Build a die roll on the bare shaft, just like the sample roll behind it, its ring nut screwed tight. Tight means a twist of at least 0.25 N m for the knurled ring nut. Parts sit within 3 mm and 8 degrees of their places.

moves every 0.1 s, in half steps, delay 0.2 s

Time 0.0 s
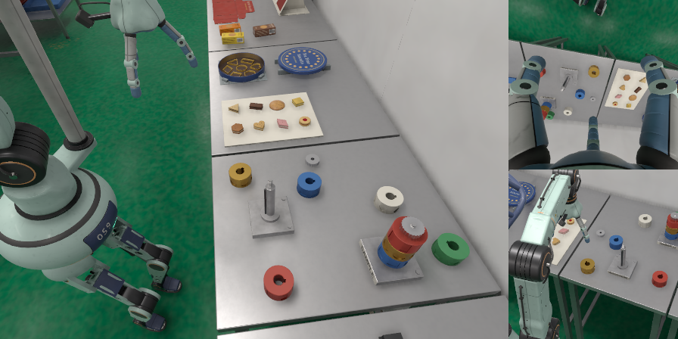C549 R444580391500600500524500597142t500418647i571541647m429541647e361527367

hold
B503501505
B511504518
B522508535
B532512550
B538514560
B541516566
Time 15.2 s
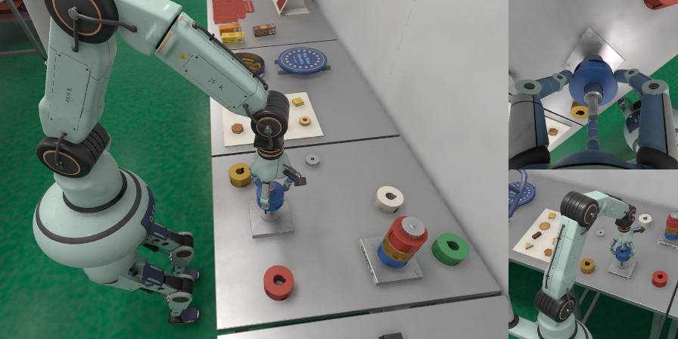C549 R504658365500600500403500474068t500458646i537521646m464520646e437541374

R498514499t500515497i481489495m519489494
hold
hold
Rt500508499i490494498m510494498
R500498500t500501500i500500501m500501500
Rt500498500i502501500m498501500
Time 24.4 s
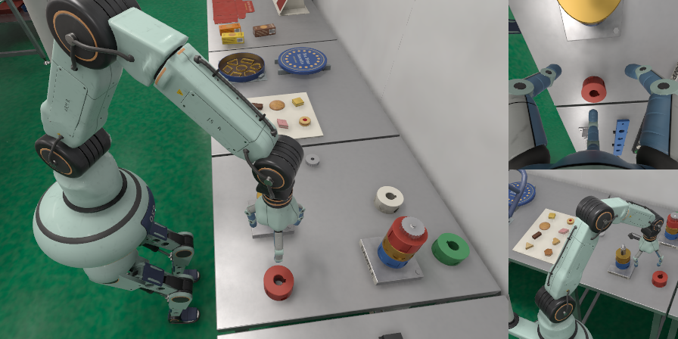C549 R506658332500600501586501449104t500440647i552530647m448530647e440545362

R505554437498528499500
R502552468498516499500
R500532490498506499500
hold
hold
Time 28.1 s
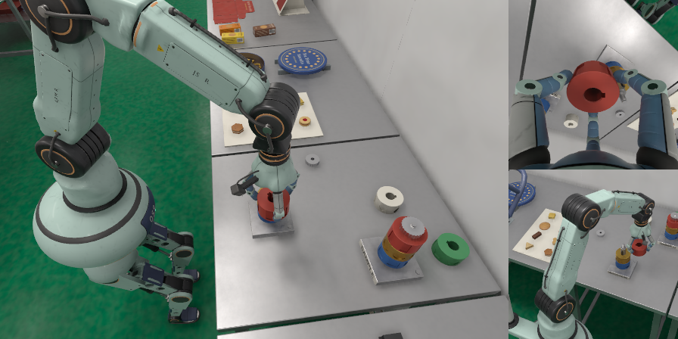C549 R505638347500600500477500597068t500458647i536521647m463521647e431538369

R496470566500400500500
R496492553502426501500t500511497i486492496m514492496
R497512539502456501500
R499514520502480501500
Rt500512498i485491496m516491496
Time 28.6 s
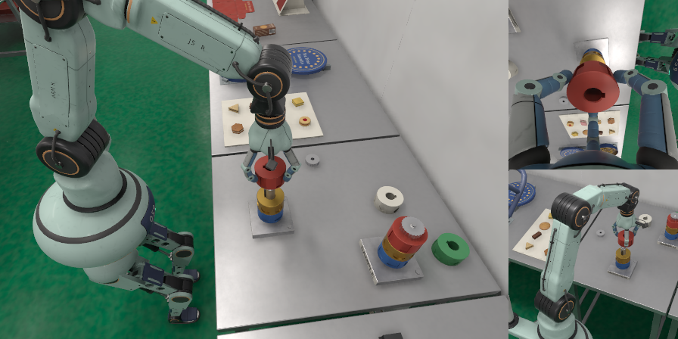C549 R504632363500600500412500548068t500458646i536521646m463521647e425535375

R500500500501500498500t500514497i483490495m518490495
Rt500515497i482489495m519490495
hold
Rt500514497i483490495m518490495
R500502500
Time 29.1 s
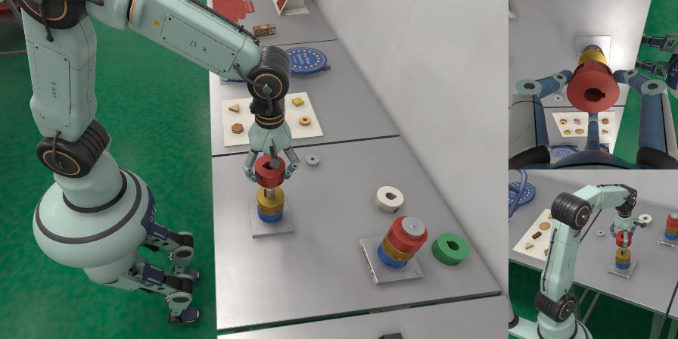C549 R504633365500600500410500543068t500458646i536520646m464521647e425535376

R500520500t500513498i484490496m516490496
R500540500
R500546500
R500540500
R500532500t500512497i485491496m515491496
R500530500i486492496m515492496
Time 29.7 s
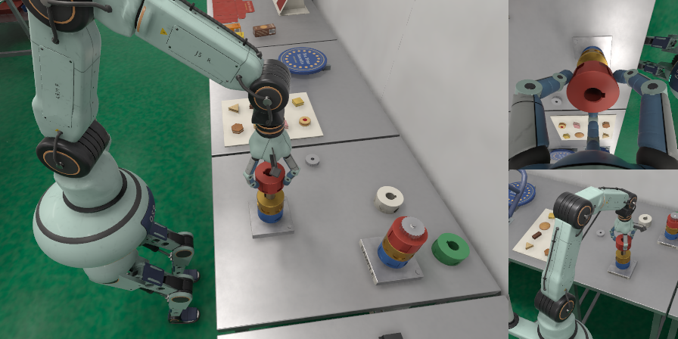C549 R504640365500600500410500543068t500458647i536520646m464521647e428537375

R500532500m514492496
R500536497m515492496
R498532499i485491496m516491496
R497522500
R497512500
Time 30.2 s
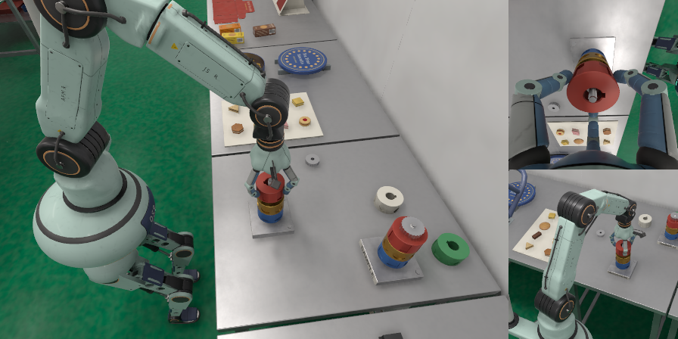C549 R504650364500600500410500543068t500458646i536521646m463521646e433539375

Rt500514497i484490495m517490495
Rm518490495
Rt500515497i483490495m519490495
R500500500t500511498i487492497m514492497
Rt500504499i496497499m505497499
Rt500499500i501500500m499500500
Rt500497500i503502500m497502500
Rt500495500i504503500m496503500
Rt500487500i512507500m489507500
Rt500490500i510506500m491506500
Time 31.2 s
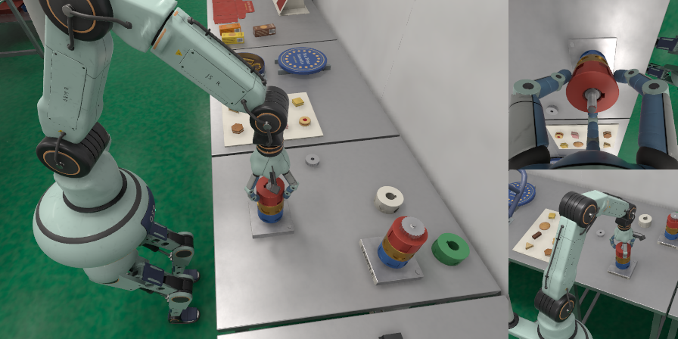C549 R504653365500600500410500543072t500455646i537521646m462521646e434540374

R500498500t500499500i503502500m498502500
R503474503t500499500i502501500m498501500
R506440505t500501500i500500501m500501500
R520416523i501501500m499500500
R536406547t500501500i499500500m501500500
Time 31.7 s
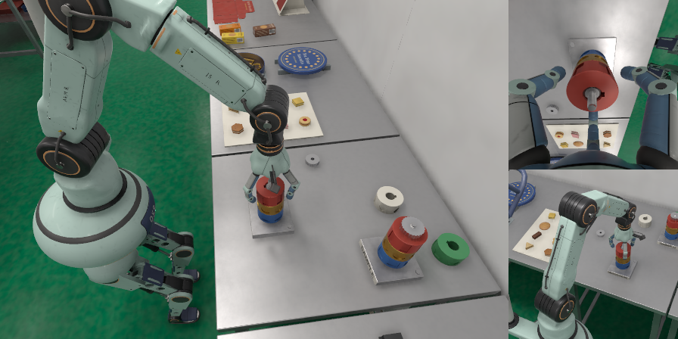C549 R504651365500600500410500543091t500447646i546526646m454527647e433539375

R553436571
R567476592t500502500i499499500m502499500
R570522598t500504500i496497500m504497500
R568552594t500501500i499499500m501499500
R565570591t500501500i499500500
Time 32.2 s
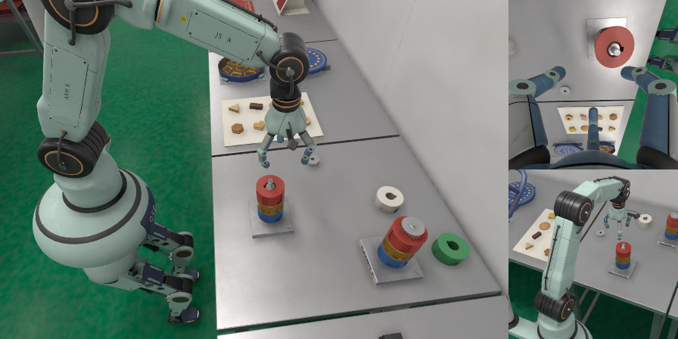C549 R515633380500600500410500543091t500447646i546527647m454527647e434540379

R563578584i499500500m501500500
R560586582t500501500m501500500
R558590580t500502500i499499500m501499500
R555596575t500504500i496497500m504497500
R551602567t500501500i499499500m501499500
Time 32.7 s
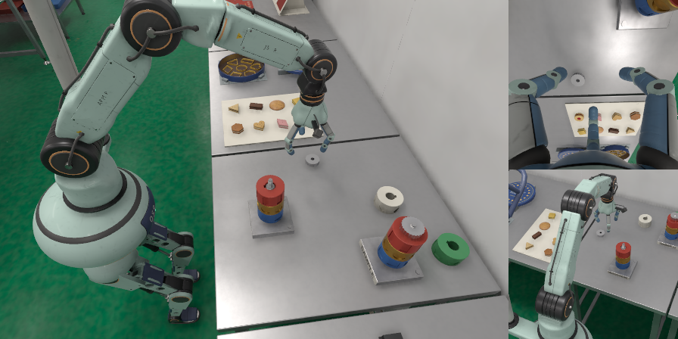C549 R533651404499600500410500543086t500449646i544526647m456526647e454556389

R536594547
R520580526i501501500m499501500
R508550509
R500520503
hold
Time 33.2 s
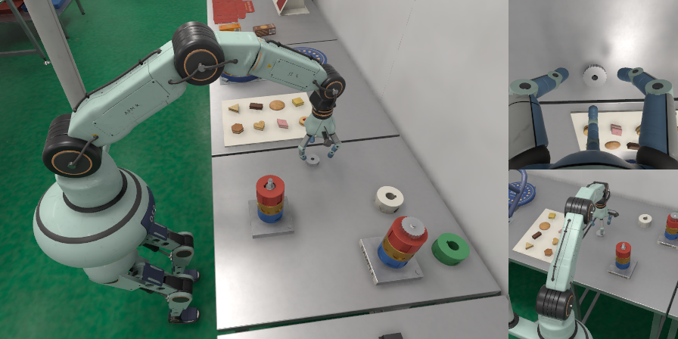C549 R544675419499600500410500543082t500451646i542524647m458524647e468578398

hold
hold
R494516501t500501500i499499500m501499500
R490530502t500508500i490494499m510494499
R493536502t500505500i496498500m504498500
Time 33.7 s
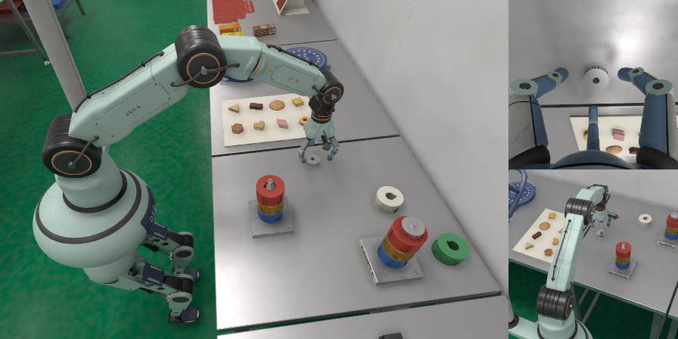C549 R544678419500600500410500543083t500451646i542525647m457525647e468579398

R496530502t500512500i490494500m510494500
R497518500t500512500i490494500m510494500
R498508499t500512500i490494500m510494500
Rt500503499i496498499m504498499
Rt500513496i483491494m517491494
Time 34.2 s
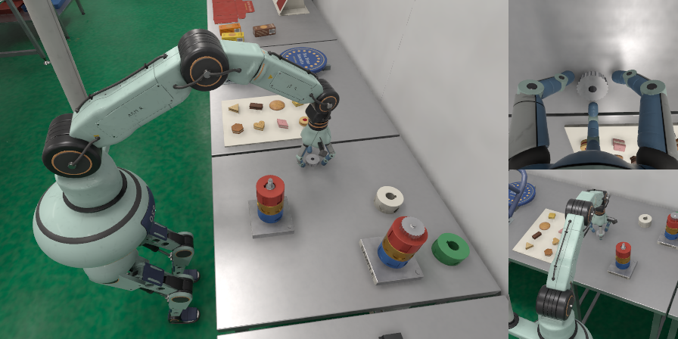C549 R543685420500600500410500543059t500463647i533519646m467519647e469581399

Rt500504499i496498499m504498499
Rt500515495i483490493m517490493
R500494500t500526489i471483483m529483483
R500466500t500531485i464479476m536479476
R498432499500498500500t500529485i466480477m534480477
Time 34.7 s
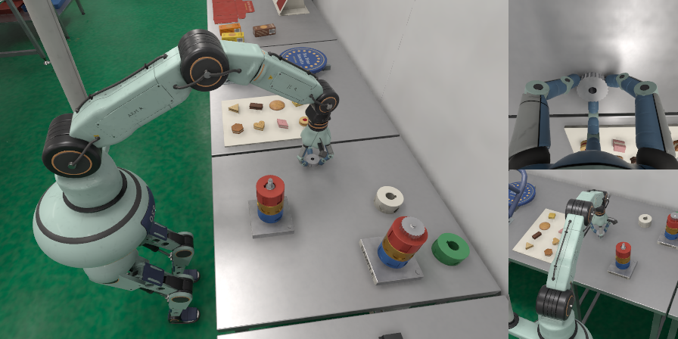C549 R543685419500600500410500543042t500470646i524514645m475514645e469581399

R493402492t500527487i469481480m531481480
R487384484500498500500t500525488i471483482m529483482
R473390463t500523490i472483484m528483484
R458406441499498502500i473484484m527483484
R447432422499496502500t500522490i473484485m526484485
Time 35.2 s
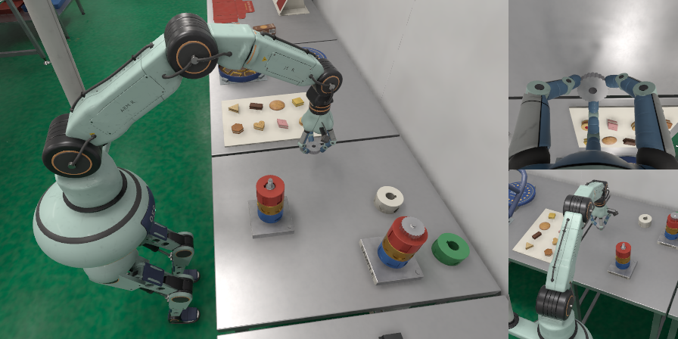C549 R541666418501600500409500542040t500471645i524514645m477514645e463570397

R439450413i474484485
R436456407
R434456406499498502500
R436458407499496502500
R436460407
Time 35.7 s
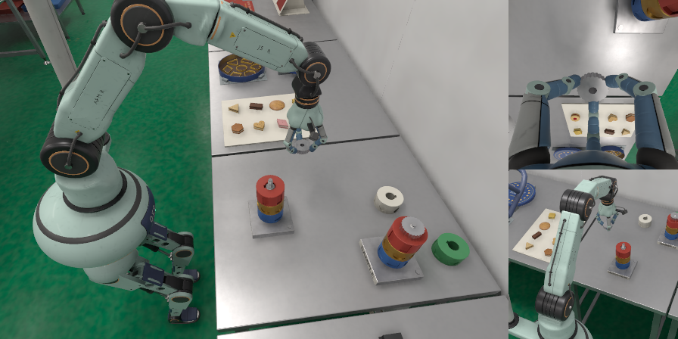C549 R527648397501600500409501540040t500471645i524514645m476514645e448550386

R434462403499498502500
R433466405499498502500
R443478421
R460494447
R482500475
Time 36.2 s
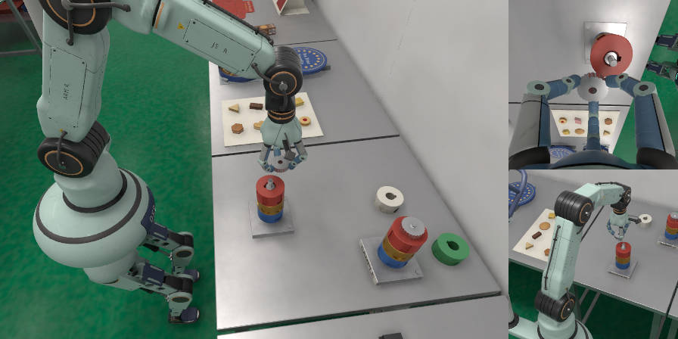C549 R509637372501600500408501538040t500471645i524514645m477514645e430538377

R495500491
hold
hold
hold
R502504501500498500500
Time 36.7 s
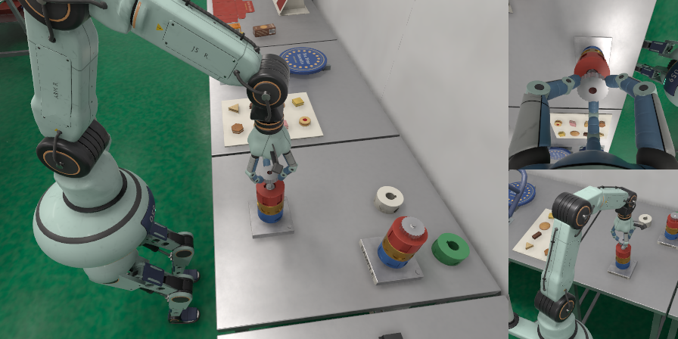C549 R504637364500600500407500538040t500471645i524514645m477514645e426536375

R504510501500496500500
R504512501500496500500
R502512501500496500500
R499510502
R500510500
hold
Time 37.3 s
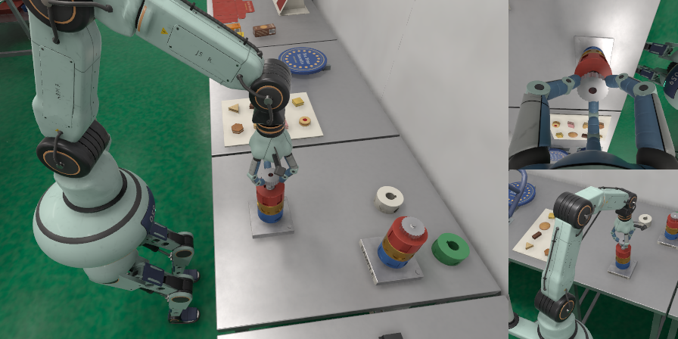C549 R504639365500600500406500535040t500471645i524514645m477514645e428536375

hold
hold
R500506500
R500512500
R500516500
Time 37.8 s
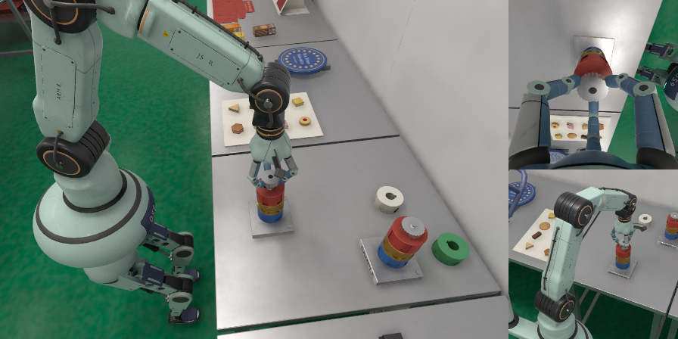C549 R504641365500600500406500535040t500471645i524514645m477514645e428537375

R499514502500508500500t500525488i470482481m529481481
R499510502500546500500t500529485i466480477m533479477
R500504500500588500500i466479476
R500504500500608500500m533478477
R499504502500610500500t500529485
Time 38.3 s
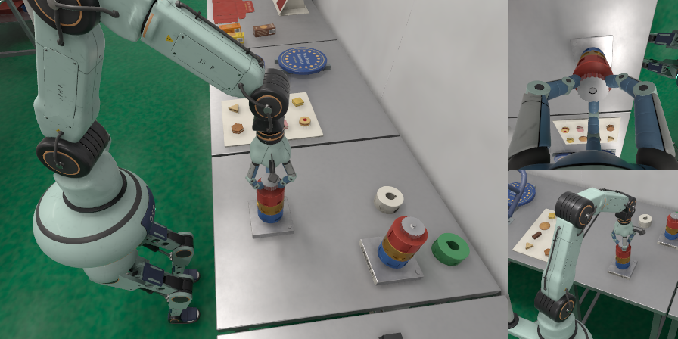C549 R504644365500600500417500556040t500472645i524514645m477514645e430537375

R499502502500612500500
R499502502502614501500
R500502503502612501500
R500502503500612500500
R500502503500614500500
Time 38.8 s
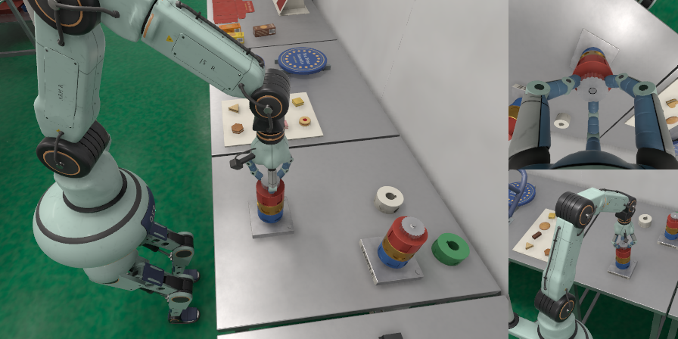C549 R504644365500600500505500600040t500471645i523514645m476514645e430537375

R500502503500612500500
R500502503500612500500
R502502501500612500500
R502502501501614498500
R500502503501612498500
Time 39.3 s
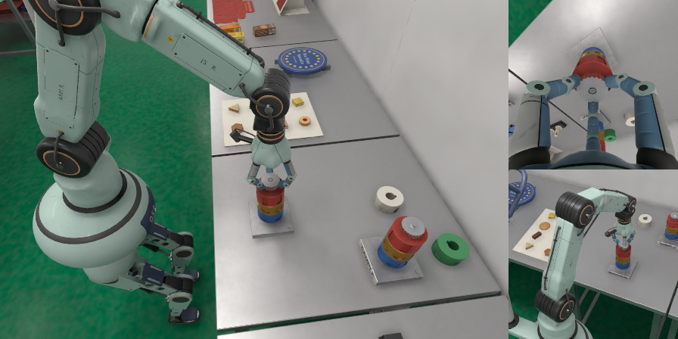C549 R505644365500600499589500545040t500471645i523514645m476514645e430538375

R500502503503610500500
R500502503502614501500
R500502503500612500500
R502504501500610500500
R502504501500610500500i467479477m535479476
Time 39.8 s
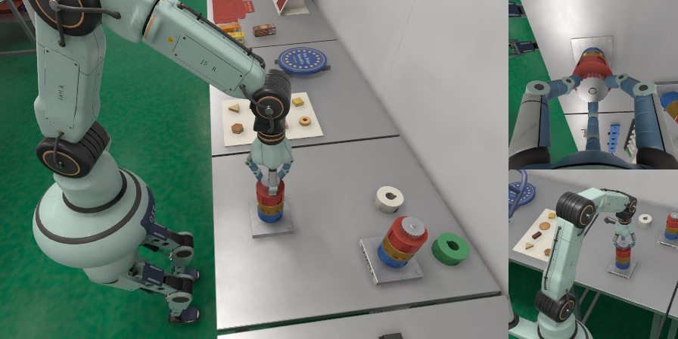C549 R505644365500600500583500445040t500471645i523514645m476514645e430538375

R502502501500612500500
R502504501500614500500
R502504501501610498500
R502502501498614499500
R502502501500610500500
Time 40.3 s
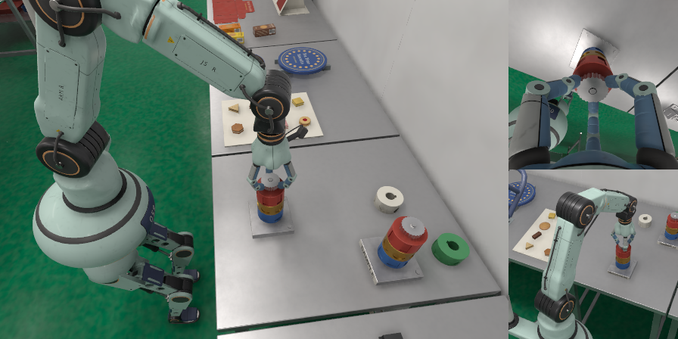C549 R504644365500600500494500400040t500472645i523514645m476514645e431538375

R502502501500612500500
R502504501500610500500t500522490i473483484m527483484
R502504501500612500500t500508497i490494496m510494496
R502502501500604500500t500499500i501500500m499500500
R502502501500564500500t500497500i502501500m497501500
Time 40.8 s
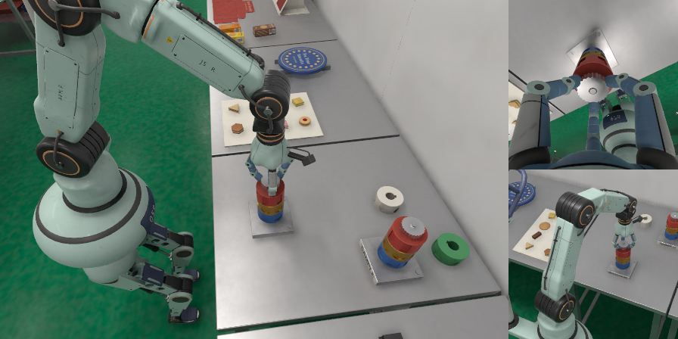C549 R504644365500600500411500454040t500472645i524514645m477515645e430538375

R500502500500524500500t500495500i503502500m496501500
R500502500t500493501i505503501m493502501
Rt500495501i506503501
R500500500500492500500t500497501i504502501m496502501
R500500500500450500500
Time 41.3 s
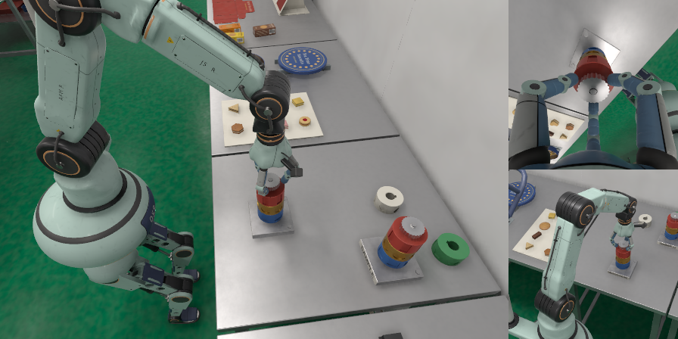C549 R504645365500600500400500492052t500465646i529517646m471517646e430538375

R501500498500404500500
R500500500498384499500
R498500499498382499500
R498500499500382500500
R500500500500382500500
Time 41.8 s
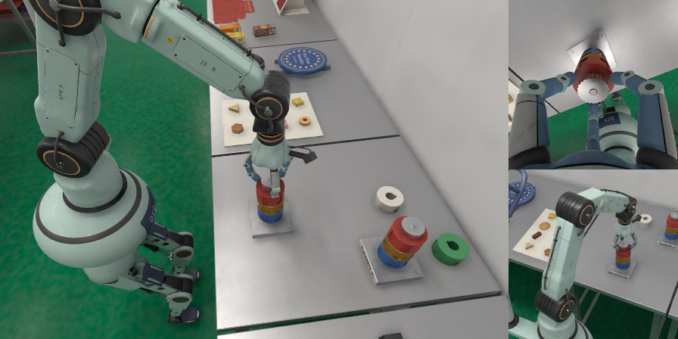C549 R504645365500600500429500429057t500463646i532518646m469518646e430538375

R500500500500378500500
R500500500500380500500
R500500500500382500500
R500500500500380500500
R500498500500378500500
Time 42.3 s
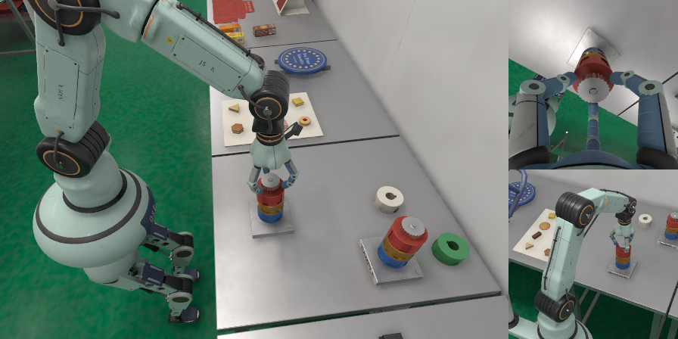C549 R504645365500600500532500405057t500463646i532518646m469518646e430538375

R500498500500380500500
R500500500500382500500
R500500500499384502500
R500500500499382502500
R500500500500382500500
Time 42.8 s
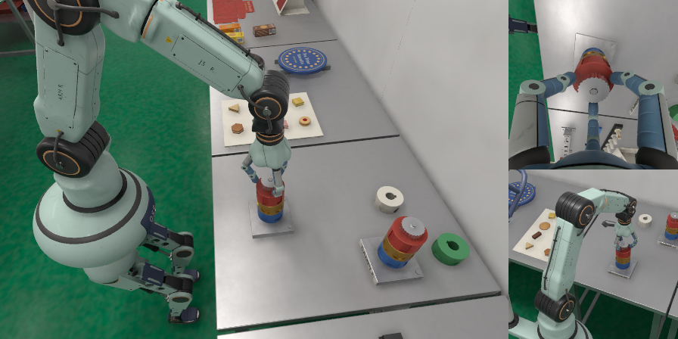C549 R504644365500600500599500489057t500463646i532518646m469518646e430537375

R500500500500380500500
R500500500500380500500
R500500500500380500500
R500500500500382500500
R500500500500380500500
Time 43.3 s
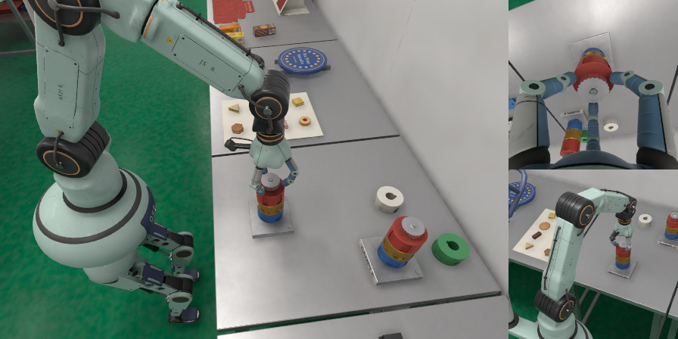C549 R504644365500600500554500584057t500463646i532518646m469518646e430538375

R500500500500380500500
R500500500500380500500
R500500500498382499500t500505500i496497500m504497500
R499500502498382499500t500502500i497498500m503498500
R499498502500390500500t500513497i484491495m517490495
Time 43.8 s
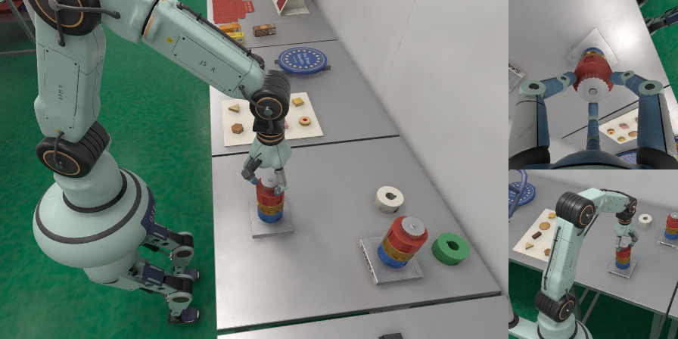C549 R504644365500600500447500585057t500463646i532518646m469518646e430538375

R500498500500434500500t500504500i496498500m504498500
R501500498500490500500t500503501i498499501m503499501
R501500498500552500500t500509497i489493496m513494495
R500502500500596500500t500521491i473484486m528484485
R500502500500614500500t500530484i463479474m537477473
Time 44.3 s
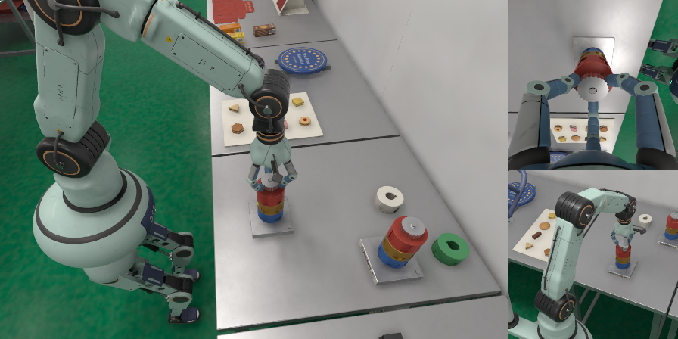C549 R504644365500600500411500545044t500470647i526515646m475515646e430537375

R500500500500620500500
R501498498500620500500i464480475
R501498498500620500500m535478475
R500498500500620500500
R500500500500620500500
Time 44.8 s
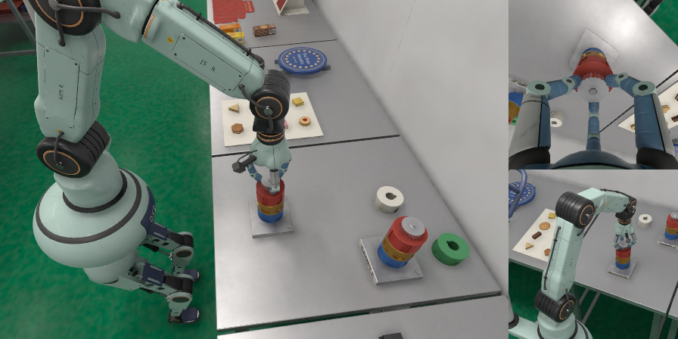C549 R504644365500600500497500600040t500472645i524514645m477515645e430538375

R500500500500618500500
R500498500500618500500
R500498500500618500500
R501498498500618500500
R500498500500620500500
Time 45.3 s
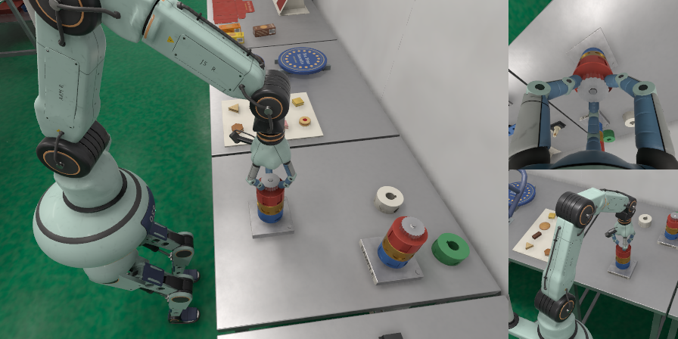C549 R504644365500600500588500547040t500472645i524514645m477515645e430538375

R498498499500620500500t500528486i464481476m535477475
R498498499500620500500
R500498500500620500500
R500498500500620500500
R500498500500620500500
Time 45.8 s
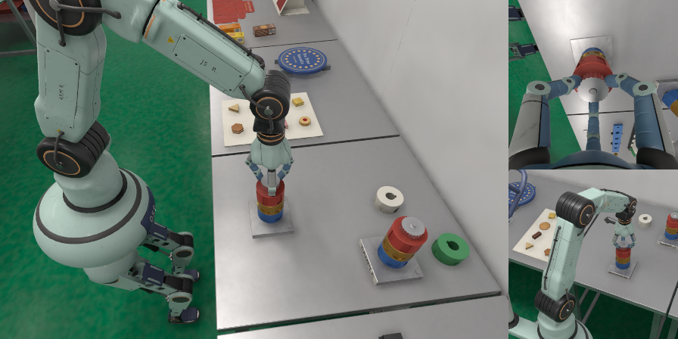C549 R504645365500600500581500441040t500472645i524514645m476515645e430538375

R500498500500618500500
R499498502500616500500
R499498502500618500500
R499498502500618500500
R499498502500620500500
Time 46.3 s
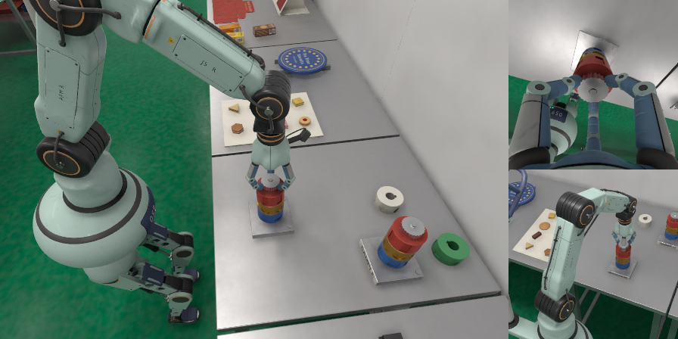C549 R504645365500600500482500402040t500472645i524514645m476514645e430538375

R500498500500618500500t500521491i471485484m528482483
R500498500500618500500t500508497i489494496m510493496
R499498502500612500500t500499500i501500500m499500500
R499498502500572500500t500497500i502501500m498501500
Rt500496500i504503500m496502500
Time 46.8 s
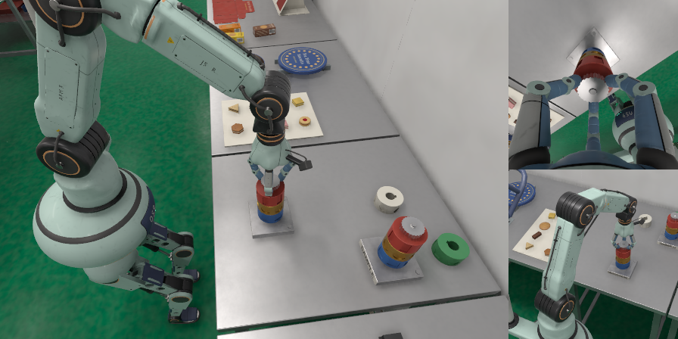C549 R504645365500600500404500472041t500471645i524514646m476515646e430538375

Rt500494500i505504500m493503500
R500500500t500494501i506504501
R500500500500492500500t500497501i504502501
R500500500500450500500t500499501
R500500500500406500500
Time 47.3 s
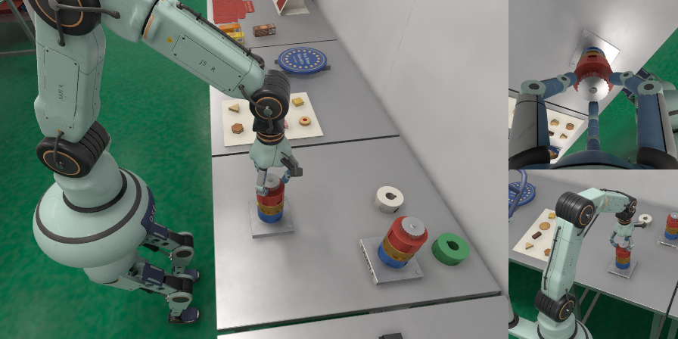C549 R504644365500600500400500492057t500464646i531518646m469518646e430538375

R500500500500384500500m500500501
R500500500500380500500
R500500500500382500500
R498502499500382500500
R498502499500380500500
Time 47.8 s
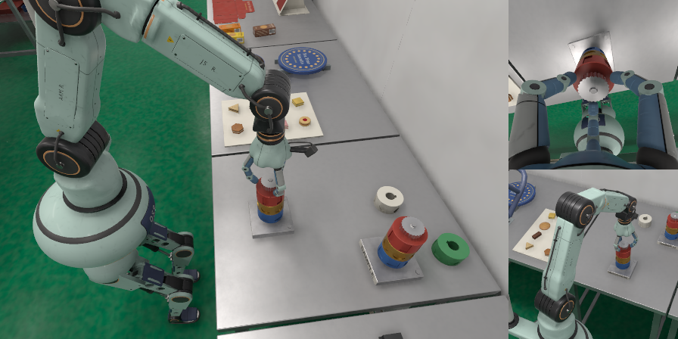C549 R504644365500600500446500416058t500463647i532518647m468519647e430538375

R500500500500380500500
R502500501500382500500
R502500501500382500500
R501500498500380500500
R501500498500382500500
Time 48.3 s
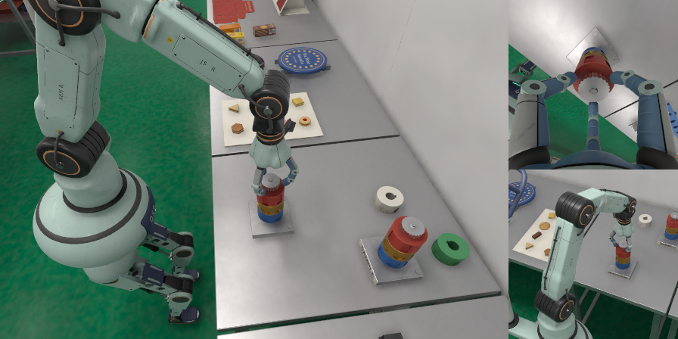C549 R504645365500600500553500415058t500463647i532518647m468519647e430538375

R500500500502380501500
R499498502502380501500
R500500500500384500500
R500500500500380500500
R500500500500380500500
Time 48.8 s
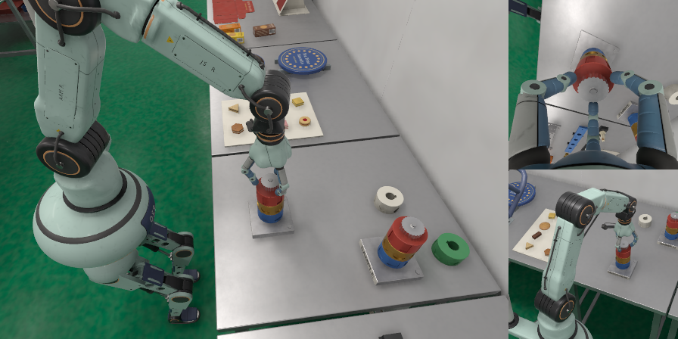C549 R504644365500600500600500510058t500463647i532518647m468519647e430538375

R498500499500382500500
R498500499500382500500
R500500500500382500500
R500500500498380499500
R500500500498380499500
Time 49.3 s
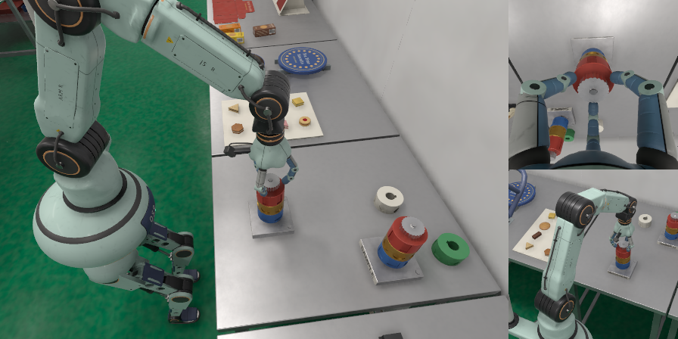C549 R504644365500600500534500594058t500463647i532518647m468519647e430538375

R500500500500380500500
R500500500500378500500t500505500i495497500m506497500
R500500500500378500500i491495500m509495500
R500500500500388500500t500505500i495498500m505497500
R500500500500436500500t500505500i495497500m505497500
